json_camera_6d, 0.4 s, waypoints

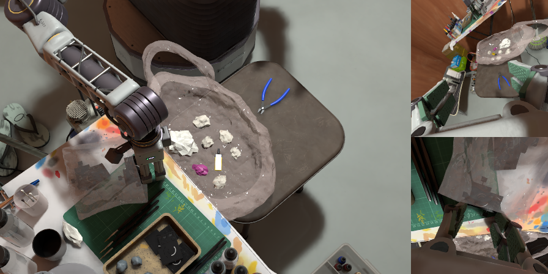R -124 56 1069, -4 43 90, -29 -87 40, 59. L 241 -395 1190, -23 96 13, -78 -27 57, 112. Camera 1698, 1 -41 -91
{"right": {"position": [-0.124, 0.056, 1.069], "rotation": [-0.958, 0.242, -0.157, -0.286, -0.872, 0.398], "gripper": 0.059}, "left": {"position": [0.241, -0.395, 1.190], "rotation": [-0.581, -0.032, -0.813, -0.779, -0.266, 0.568], "gripper": 0.112}}

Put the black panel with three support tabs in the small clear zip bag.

{"right": {"position": [-0.123, 0.056, 1.070], "rotation": [-0.958, 0.242, -0.156, -0.286, -0.872, 0.397], "gripper": 0.074}, "left": {"position": [0.240, -0.395, 1.190], "rotation": [-0.581, -0.033, -0.813, -0.779, -0.265, 0.568], "gripper": 0.112}}
